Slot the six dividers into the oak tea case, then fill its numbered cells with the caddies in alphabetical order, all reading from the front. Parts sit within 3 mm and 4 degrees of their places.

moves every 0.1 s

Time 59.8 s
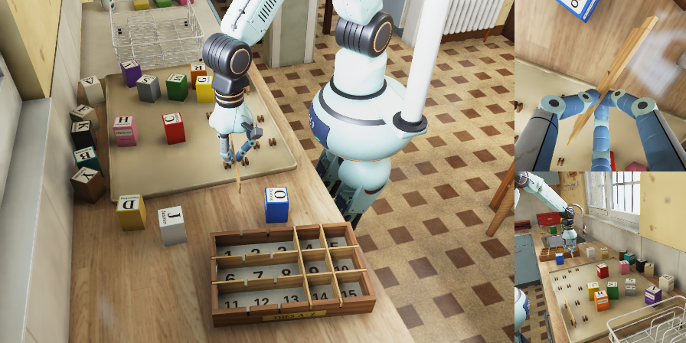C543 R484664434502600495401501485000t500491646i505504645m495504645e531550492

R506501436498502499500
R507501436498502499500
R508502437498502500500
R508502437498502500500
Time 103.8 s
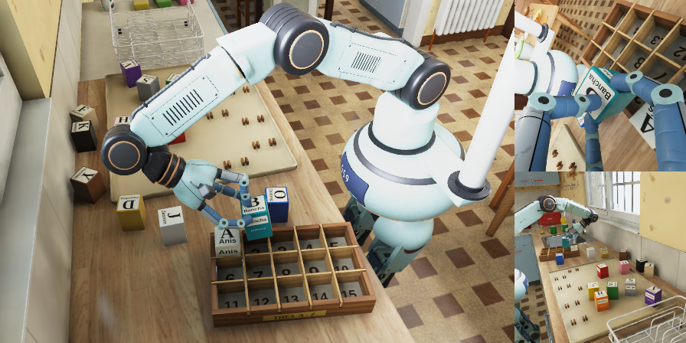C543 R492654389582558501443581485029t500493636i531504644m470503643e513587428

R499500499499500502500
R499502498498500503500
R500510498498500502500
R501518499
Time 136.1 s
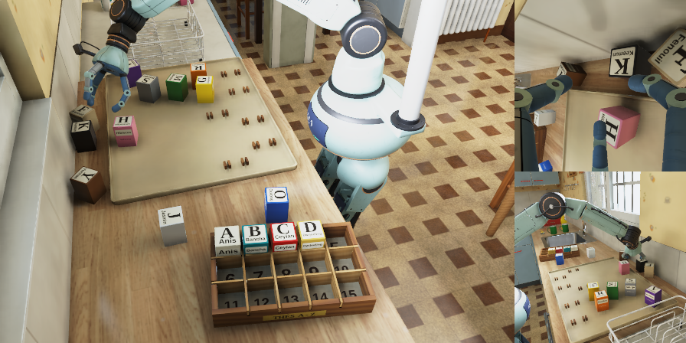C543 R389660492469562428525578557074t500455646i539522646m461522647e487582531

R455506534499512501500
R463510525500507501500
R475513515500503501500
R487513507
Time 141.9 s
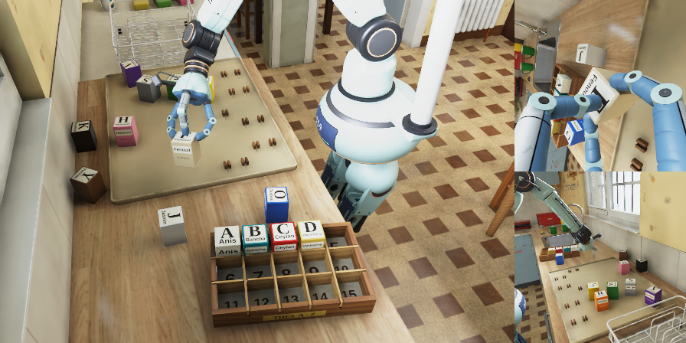C543 R455658450489558419516582556029t500493636i531503644m470502644e519555511

Rm535495484 B481522500
B489513500
hold
hold
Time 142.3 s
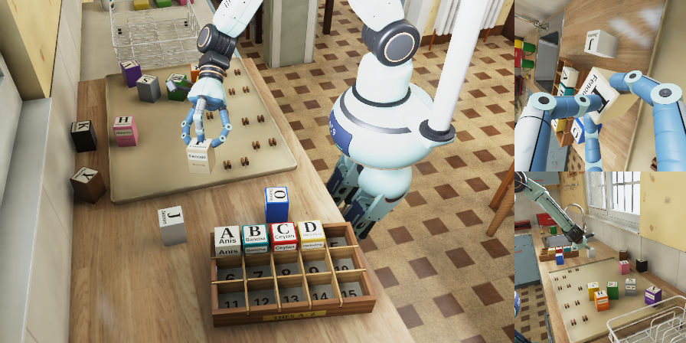C543 R465657444488558419516581556029t500493636i531503644m470502644e526555506

Rt500501499
hold
hold
hold
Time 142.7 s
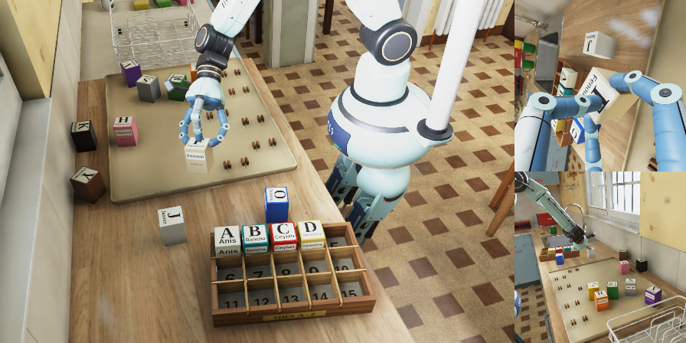C543 R464658445489558419516582556029t500494635i531503644m470502644e526555506

hold
R501491499
R506483496
R520479488500499500500
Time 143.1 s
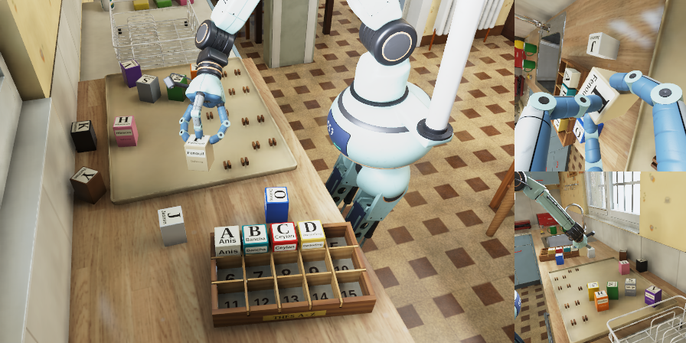C543 R465654444489558419516582556029t500494635i531503644m470502644e529553506

R534480480500498499500
R544486473499496499500
R550493470498494499500
R551498468498493499500
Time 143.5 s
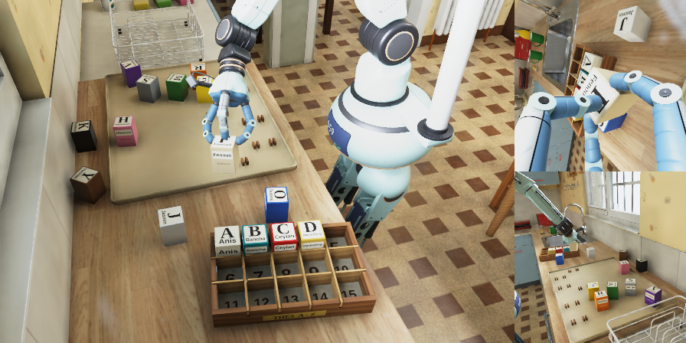C543 R483648433493557418514582556029t500494635i531502644m470502644e540546503

R551500467498492498500
R552501466498492498500
R551500466499493498500
R551499465499493499500
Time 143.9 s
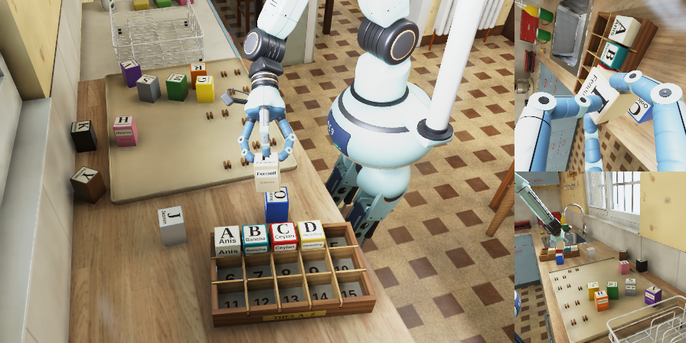C543 R502648420502555417510583555029t500494635i531502644m470502644e547544498

R550499465498492498500
R550499465498492498500
R550500466499493498500
R545504471499495499500
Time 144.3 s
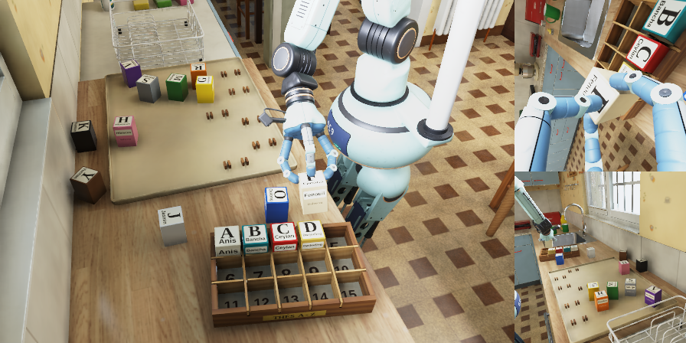C543 R525648405512554417506583555029t500494635i531502644m470502644e553543492

R536509477
R521512487499499499500
R509513495
R501509499
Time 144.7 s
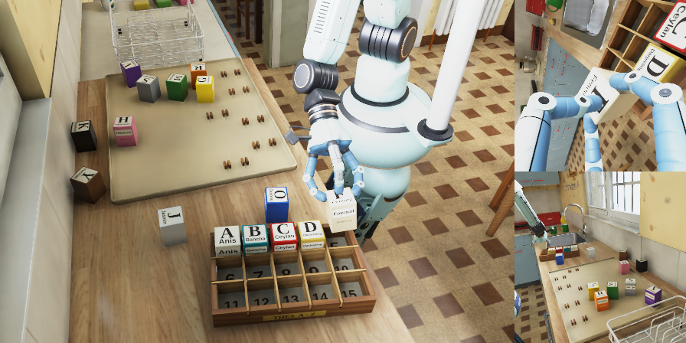C543 R538653397516553417505584554029t500494635i531502644m470502644e554545486

hold
hold
hold
R501510500501499501500
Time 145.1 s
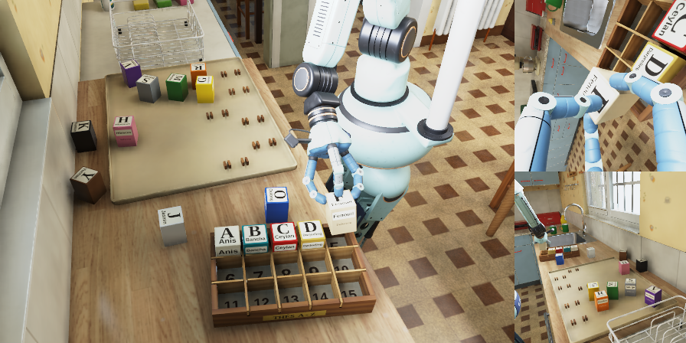C543 R538654397516553417505584554029t500494635i531502644m470502644e553546485

R502520500502499501500
R501520500
R500514499
R501509500
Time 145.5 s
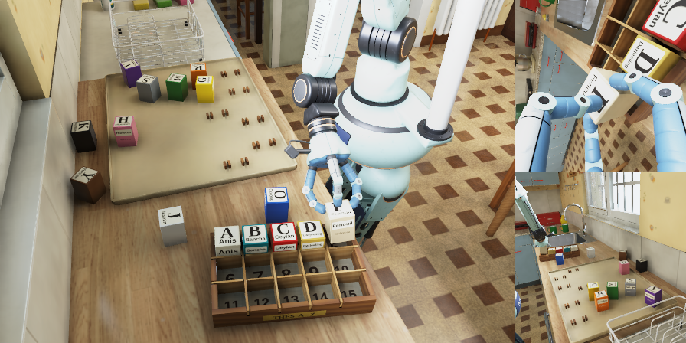C543 R538661397516554418504583556029t500494635i531502644m470502644e550549480

R501505501
R499503503
R496502504
R497502503
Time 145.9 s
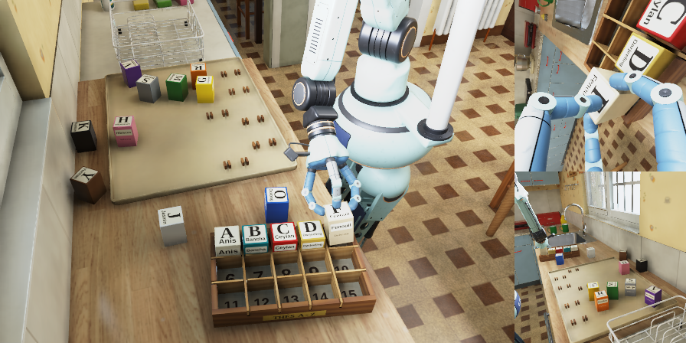C543 R538663397516554418504583556029t500494635i531502644m470502644e549550480

R499503500501500501500
R501504498502500502500
R503505498503500503500
R502504499502500503500
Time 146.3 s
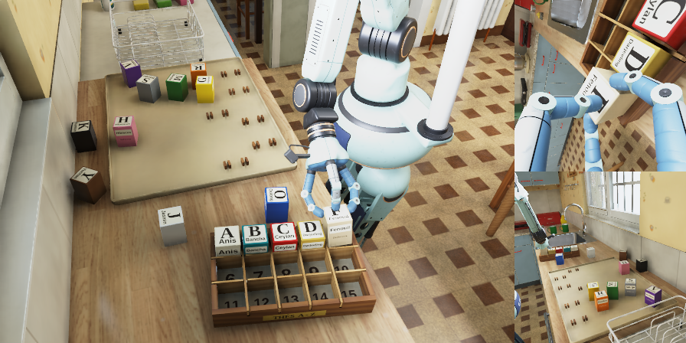C543 R538665397515557419502582558029t500494635i531502644m470502644e549550479

hold
R500500500
hold
hold
hold
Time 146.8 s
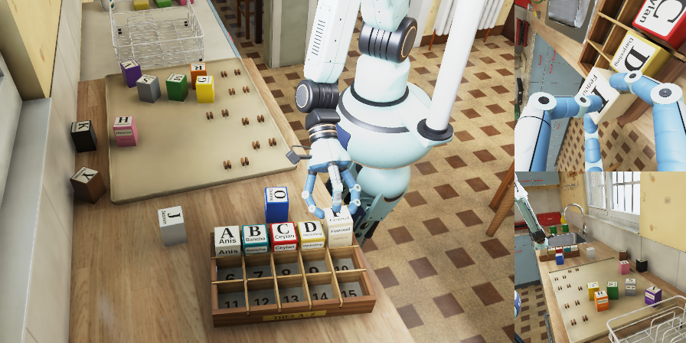C543 R538665397514558419501581558029t500494635i531502644m470502644e549550479

R502502498504500504500
R505505497507501508500
R506507497507501507500
R504509498505500505500
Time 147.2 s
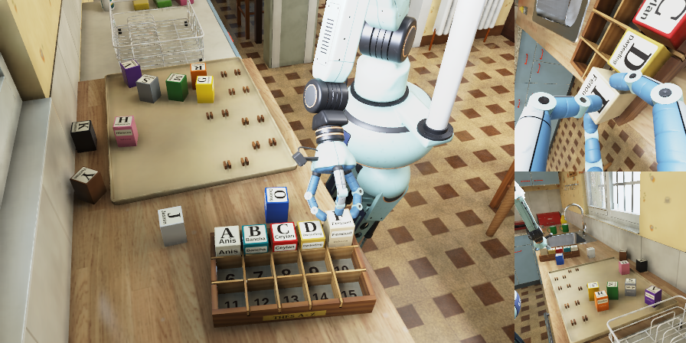C543 R540667396508564424495577564029t500494635i531502644m470502644e553549478

R501507498
R500504499
hold
hold
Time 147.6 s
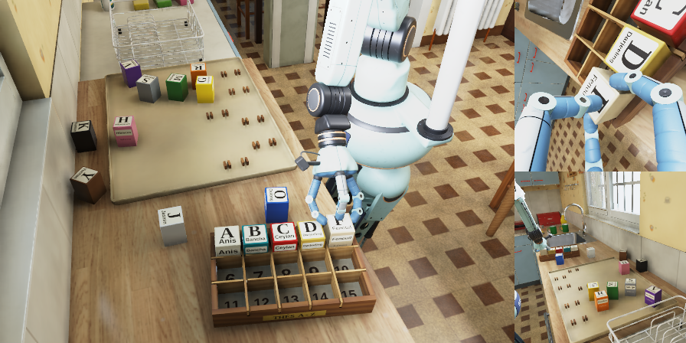C543 R540670396507566425493575566029t500494635i531502644m470502644e553550476

hold
R501497495i483494494m517495494
R502495491i499500500m501500500
R501495492t500498500i501502500m498501500
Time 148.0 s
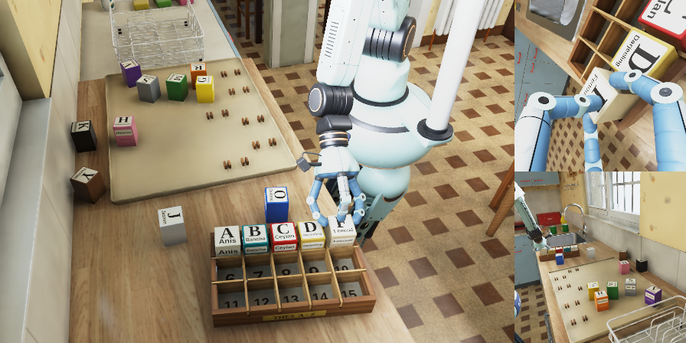C543 R540668393507566425493575566031t500493635i532502644m469502644e554550476

R500494494t500496501i503503500m497503500
R500493496t500483506i507508501m493508501
R500492497t500476509i511511502m491513502
R498488502t500476508i503513502m497513502
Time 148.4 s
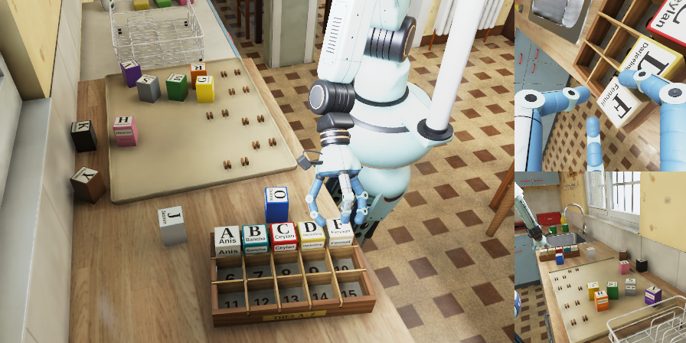C543 R540665392507566425493575566056t500474642i540511646m462512646e555549477

R494483510500499500500t500483505i498510501m501510501
R486484526501496500500t500490503
R479488539501491500500t500491502i501505501m498505501
R477494542502486500500t500493501
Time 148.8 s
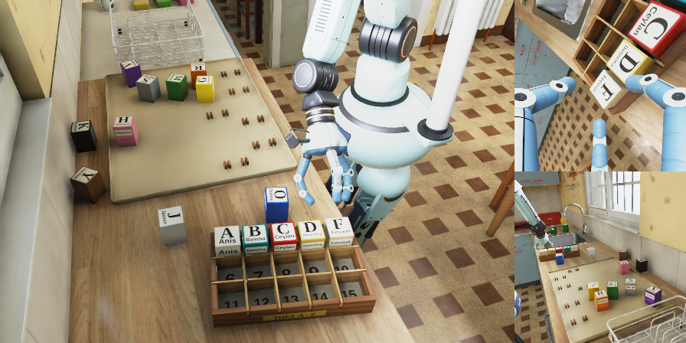C543 R534659404514567427487575565069t500458647i538521647m463521647e555545487

R477499541503481501500
R476502540504475501500i501501500m499501500
R475502542505470502500
R472502547505465503500
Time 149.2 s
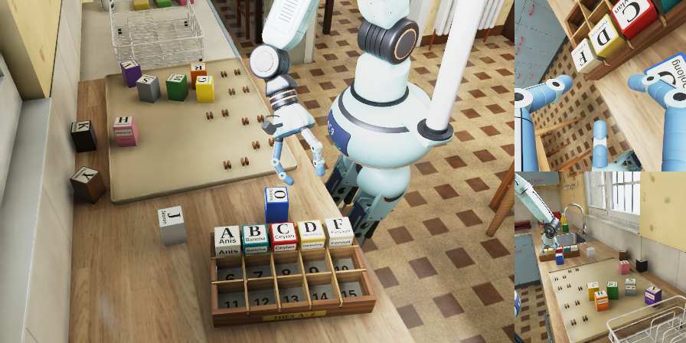C543 R524659422537571440460570559074t500455647i539522647m461522647e546546492

R470501553505462503500
R469501556506461504500
R469501556505460505500
R471502555504460505500
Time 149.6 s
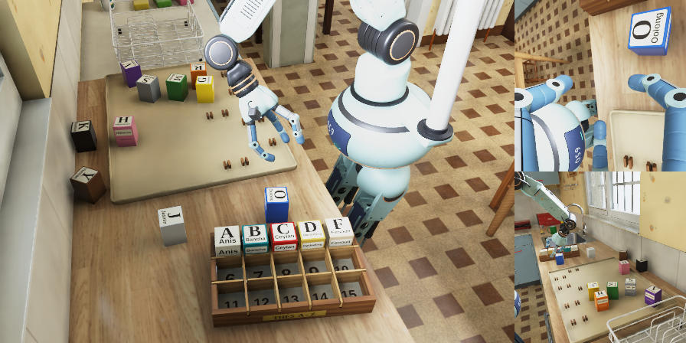C543 R512659447557577473429563530074t500455647i539522647m461522647e534552494

R472503555503460505500
R472501555502461506500
R471499555501461506500
R469500557501460506500
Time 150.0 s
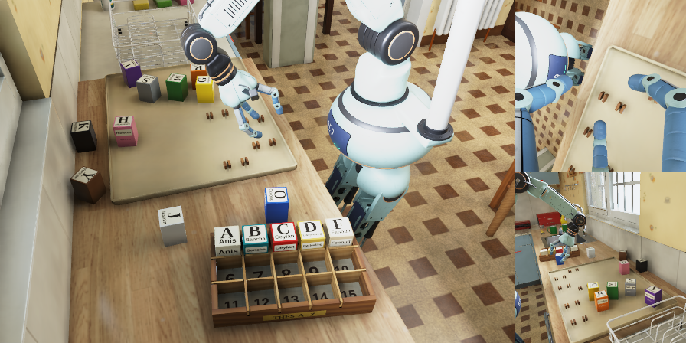C543 R499660472556583507418556486074t500455647i539522647m461522647e529556495

R467502557500460506500
R466501557499460506500
R467500557498460505500
R468499556497461505500
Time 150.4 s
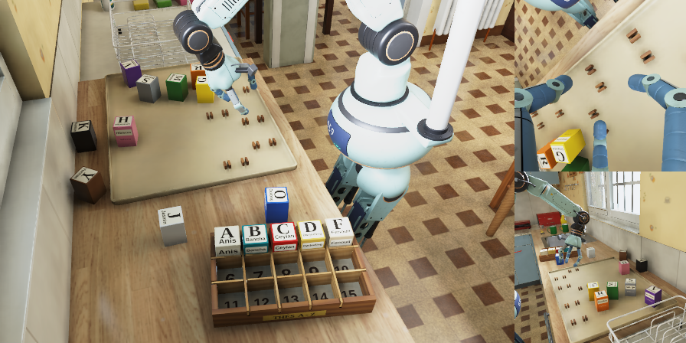C543 R485660497537587532435549441074t500455647i539522647m461522647e528555499

R468499557497460505500
R466501557496460504500
R464502556496461503500
R464502555496464502500
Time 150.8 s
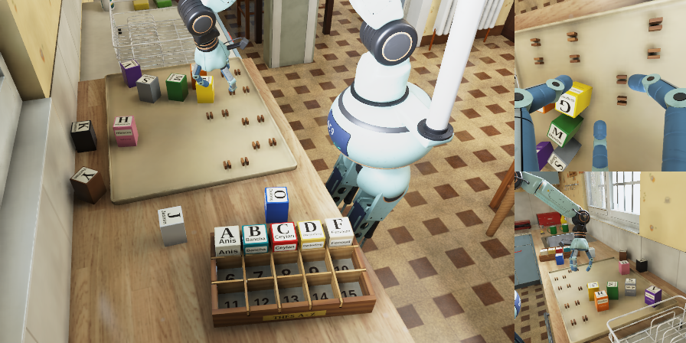C543 R469660522512591539475541412074t500455647i539522647m461522647e530552508

R467501553496468502500
R470503549497477502500
R473507543499486501500
R482513528
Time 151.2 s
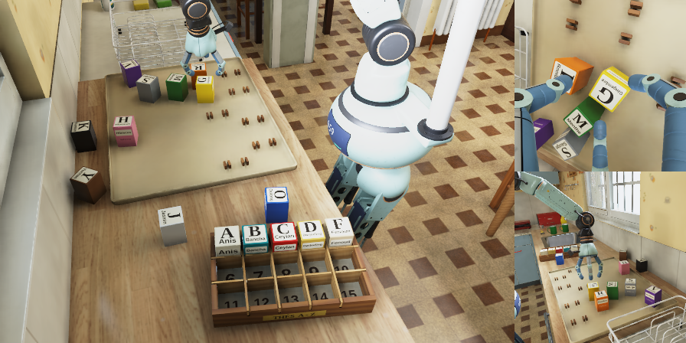C543 R457662542500593537501537407074t500455647i539522647m461522647e528553517

R491515514
R497511505500499501500
hold
hold
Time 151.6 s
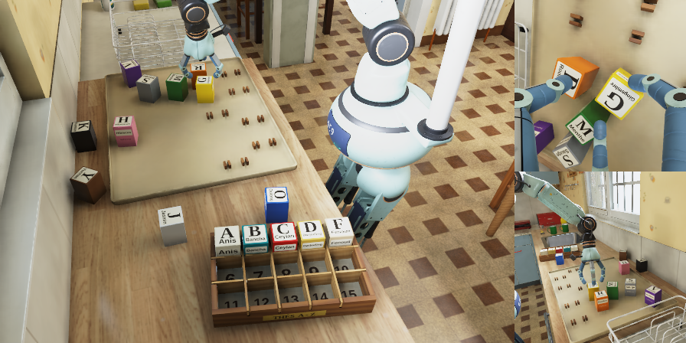C543 R455666544499593537502537407074t500455647i539522647m461522647e525555518

hold
R500509499
R501517498t500504500i496498500m504498500
R502517499t500508499i490495498m510494498
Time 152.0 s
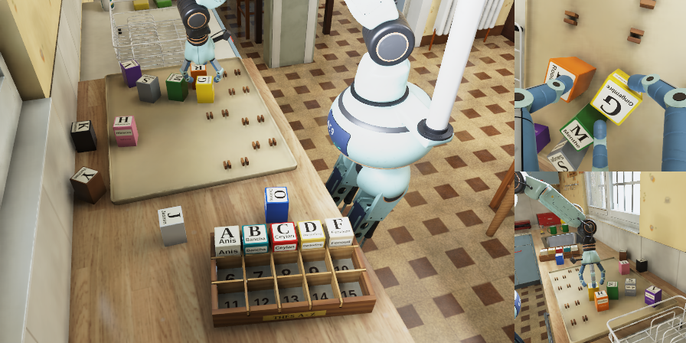C543 R456671543499593537502537407070t500457647i538521647m463521647e523556518

R501511500t500503500i497499500m503499500
R501506500t500511498i486492497m514492497
Rt500498501i502502501m497502501
Rt500497500
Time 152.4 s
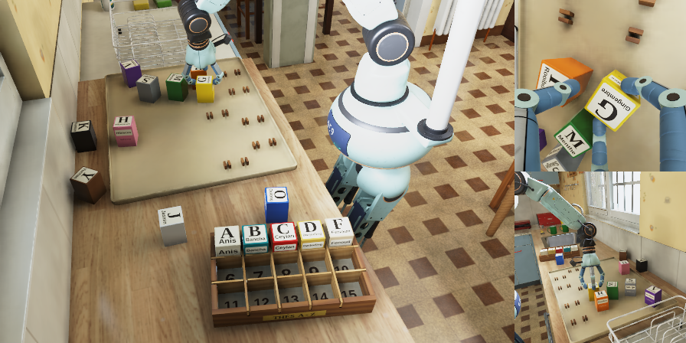C543 R456673543499593537502537407056t500465646i532517646m468517646e522557518

Rt500494501i504504501
Rt500505500i496498500m504498500
Rt500512500i489494500m511494500
R501500501t500512500i489494500
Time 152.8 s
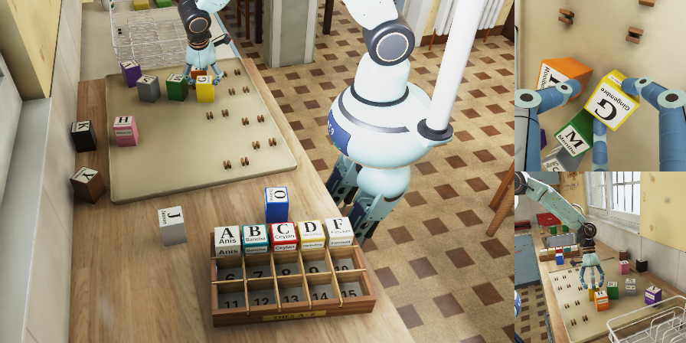C543 R456673543499593537502537407053t500468647i532517648m468517648e522557518

Rt500501500i497498499m504499499
Rt500506497i485493494m515493494
Rt500516492i472486486m528486486
Rt500525487i463481478m537481478
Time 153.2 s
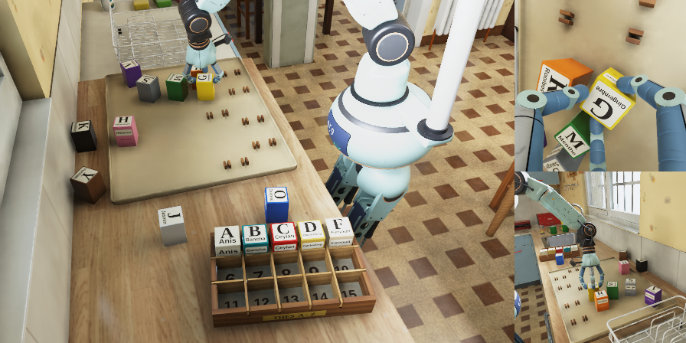C543 R456673544499593537502537407044t500477643i531512646m469512646e522557518

Rt500517491i464485480m536485480
Rt500512494
R500500498
R500500497
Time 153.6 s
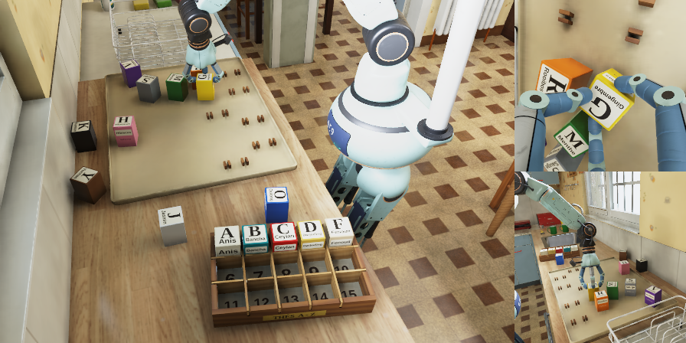C543 R456673543499593537502537407039t500481641i530509645m470509645e522557518

R500500496
R500499495
R500491497
R501480498
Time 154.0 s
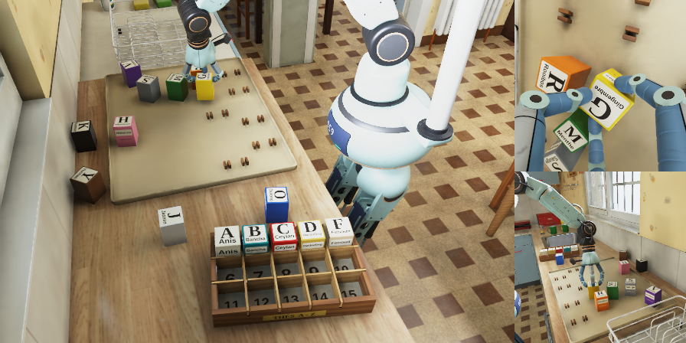C543 R456672542499593537502537407039t500481641i530509645m470509645e523557517

R504467489500502500500
R506460476500504500500
R509467458501512499500
R512481444502521497500m536489482
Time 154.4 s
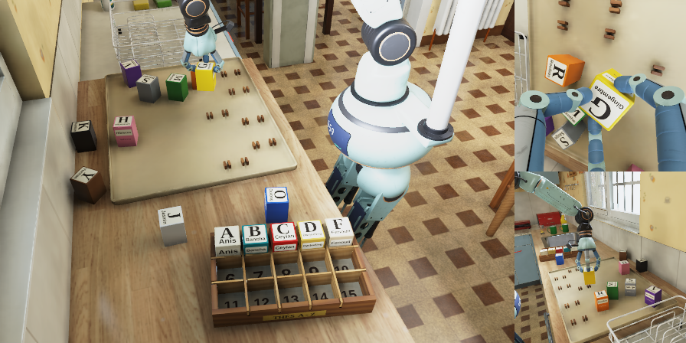C543 R459657532502593538494538408039t500481641i530509645m470509645e530551513

R511492435502525496500
R511497432502526497500
R511498433501527497500
R511498437500526496500i464489482
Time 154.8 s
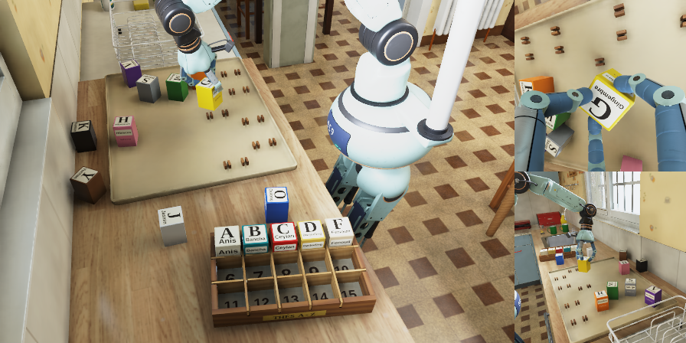C543 R465654500522591535458542419038t500482641i530508645m470509645e526556502

R511499441500523496500
R510499446500519497500i464490482
R510500458500512498500
R508502472
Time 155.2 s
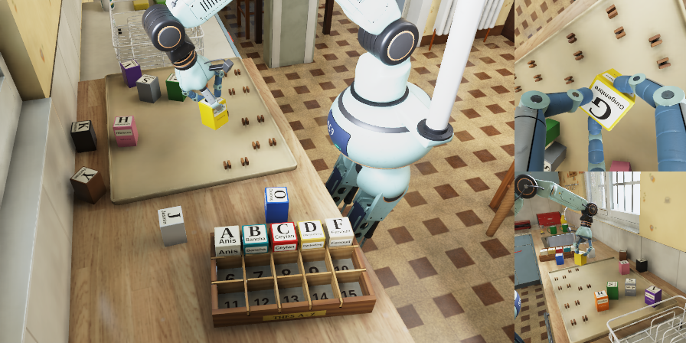C543 R469654480533590530443544431038t500482641i530508645m470509645e522562493

R504502487
R501501496499501500500
hold
Rt500512493
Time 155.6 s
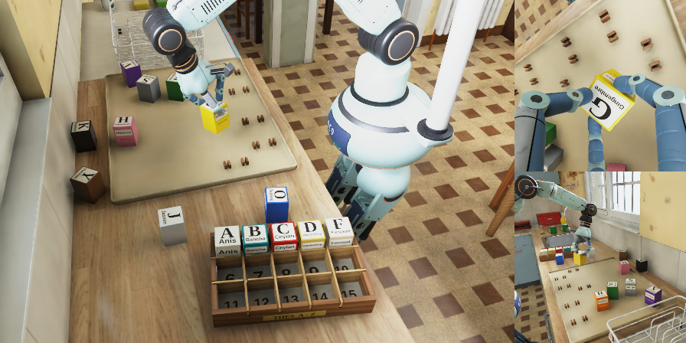C543 R470654478533590529442543431038t500482641i530508645m470509645e522563492

hold
B501503500
B503508500
B505515500
Ri464491482 B507522500
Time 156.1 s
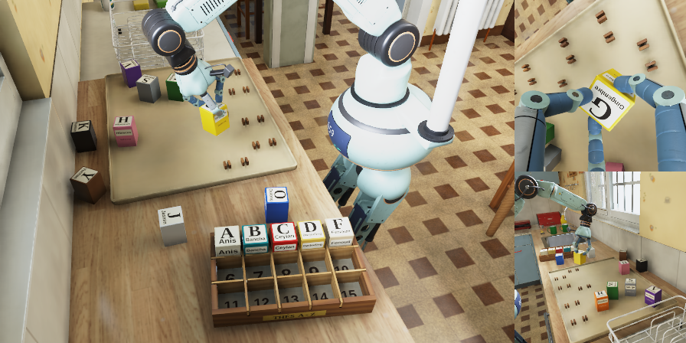C543 R470654475533590529442543431038t500482641i530509645m470509645e522563489

B509527501
B510530501
B511533501
B511535500
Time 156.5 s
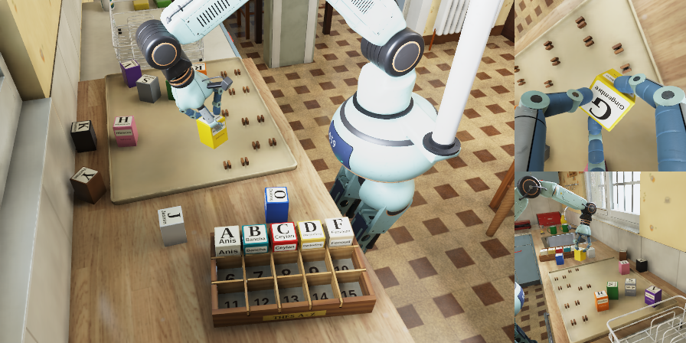C543 R469654461533590529442543431038t500482641i530509645m470509645e521563475

B511534500
Rm536490482 B511532500
B510530501
B508527501
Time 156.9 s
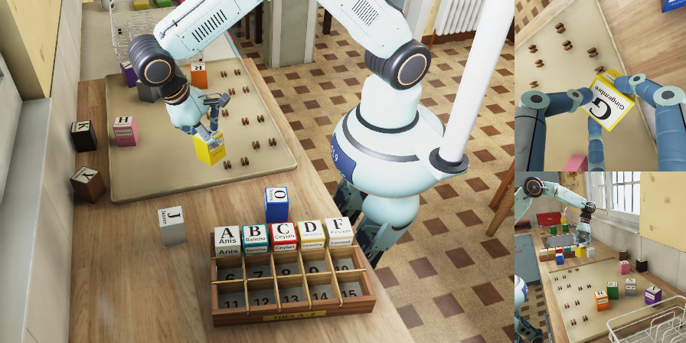C543 R469654445533590529442543431038t500482641i530509645m470509645e521563460

B507522500
B505516500
B503509500
hold
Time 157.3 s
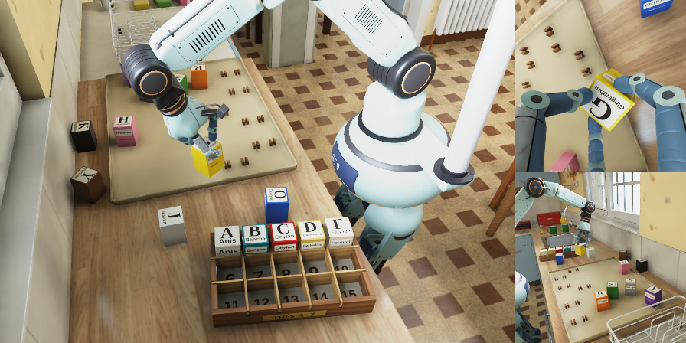C543 R469654437533590529442544431038t500482641i530509645m470509645e521563452

hold
hold
hold
hold
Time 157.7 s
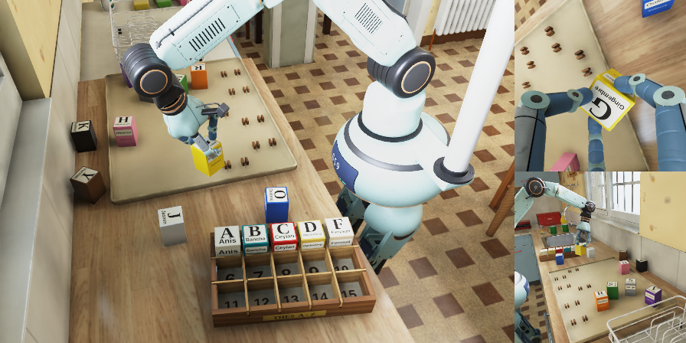C543 R469654438533590529442543431038t500482641i530509645m470509645e521563452

R501492497
R502484491500501500500
R506483474500506499500
R510487456500512498500i463491482
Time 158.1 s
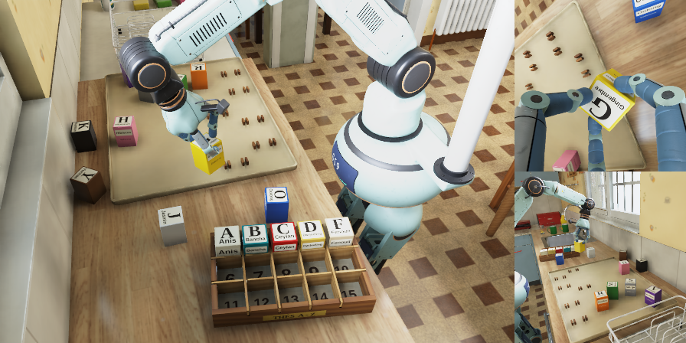C543 R469650435533590528441543432038t500482641i530509645m470509645e522562451

R512492442500518498500
R513496437500523497500
R514499438499525496500
R515501440499525496500
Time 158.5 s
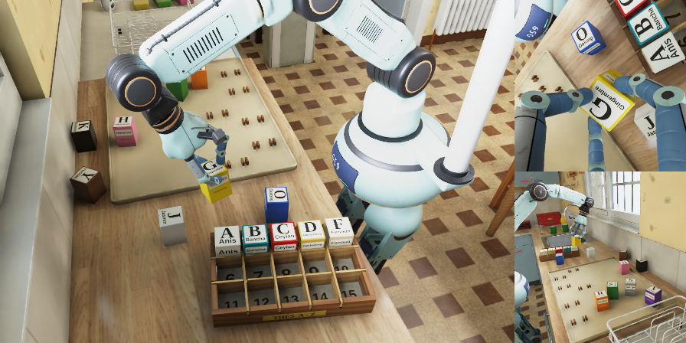C543 R476647406544588516424546454038t500482641i530509645m470509645e519570441

R516500441498525497500
R515500441498525497500m537491482
R513504447498520498500
R511509455498513498500
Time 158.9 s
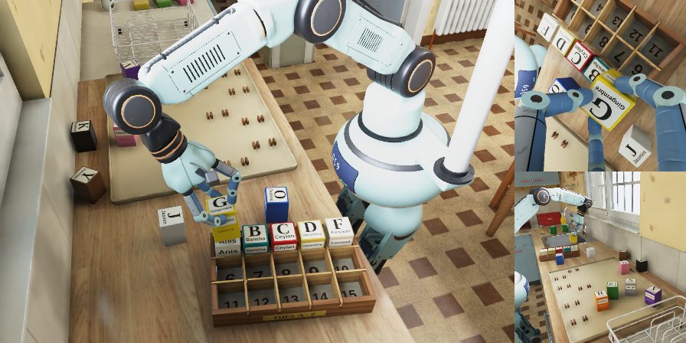C543 R482647384550587500415549479038t500482641i530509645m470509645e519576434

R507513471499507499500i463491482
R502515487
R499510497
hold
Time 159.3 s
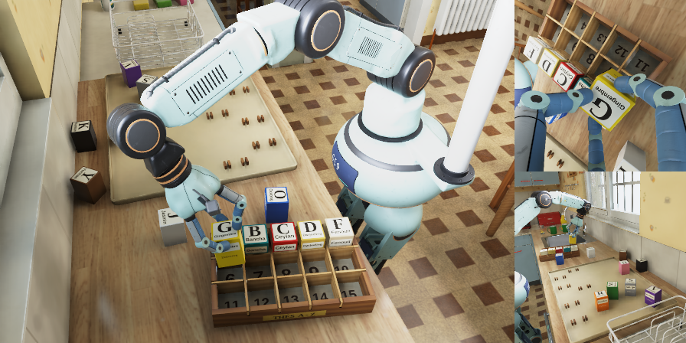C543 R484652374551586495414550486038t500482641i530509645m470509645e519580430

R499500500499500500500
Ri463492482
R500502500
R500510500
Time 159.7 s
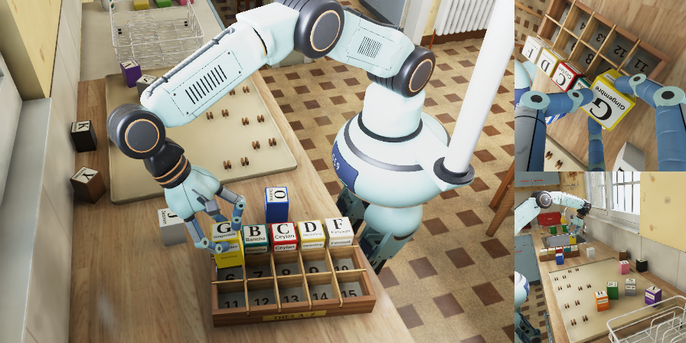C543 R484653374551586494414549486038t500482641i530509645m470509645e518580430

R499519499
R499520499
R499515499
R499510500
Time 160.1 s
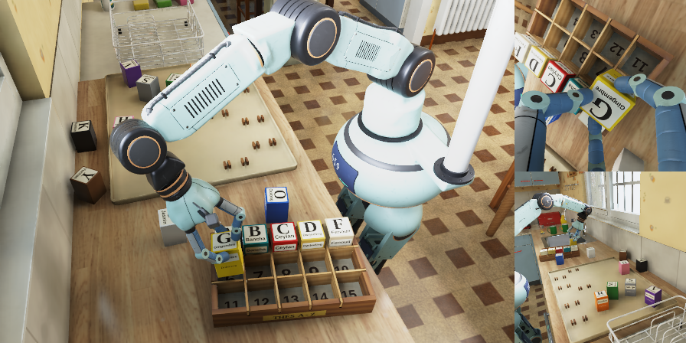C543 R483660373551586494414550486038t500482641i530509645m470509645e517583429

R499507501
R497504502
R495502502
R496502501
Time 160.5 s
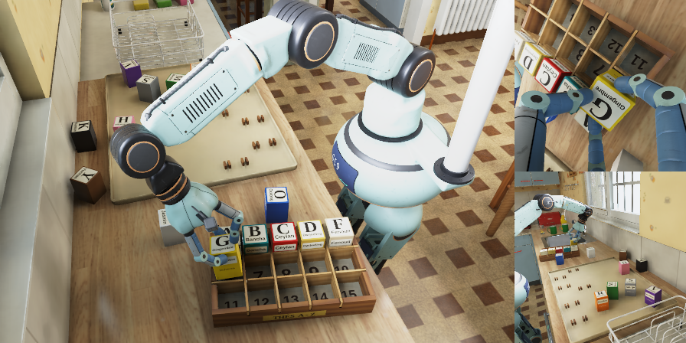C543 R482662374551586494414550486038t500482641i530509645m470509645e516584429

R498503500i463491482m538491481
R500505499502500502500
R502506498503500504500m538492481
hold
